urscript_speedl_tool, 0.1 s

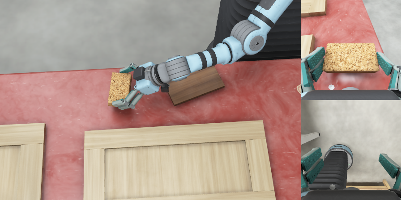R -100 1273 1377, 0 100 0, -5 0 100, 120. L -126 1334 699, -76 64 6, 9 0 100, 109. Camera 2298, -2 90 44, 100 2 0

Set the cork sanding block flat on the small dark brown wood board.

speedl(in_tool([0.000, 0.001, 0.000, 0.00, 0.00, 0.00]), a=5) # right
rq_move(0) # right
speedl(in_tool([-0.085, 0.065, -0.134, -0.49, -0.02, 0.40]), a=5) # left
rq_move(43) # left
